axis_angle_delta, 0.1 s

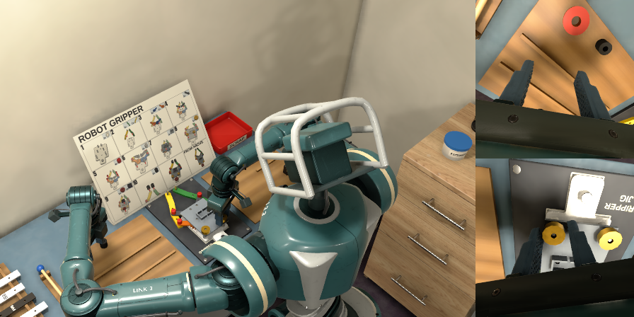R 366 -27 56, 0 0 -100, -35 94 0, 32. L 479 337 108, 0 0 -100, 51 -86 0, 52. Base. Camera -429 694 1386, 51 -49 -71, -67 -74 3

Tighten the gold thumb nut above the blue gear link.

right position: 0.0 0.0 0.0; rotation: 0.00 0.00 1.00 29.0
left position: 0.0 0.0 0.0
base: 0.0 0.0 0.0
